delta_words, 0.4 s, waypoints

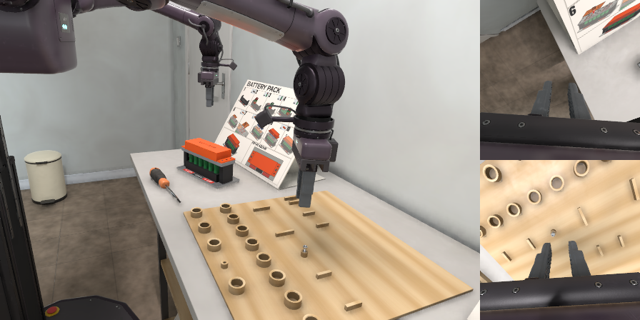R 132 263 544, -1 100 1, 3 -1 100, 24. L -108 217 1246, 0 100 0, -12 0 -99, 23. Base. Camera 389, 2 34 94, 100 -5 0

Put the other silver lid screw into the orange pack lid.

R right 14 down 45 near 20 tipnear 1 cw 5 L right 0 B500500500
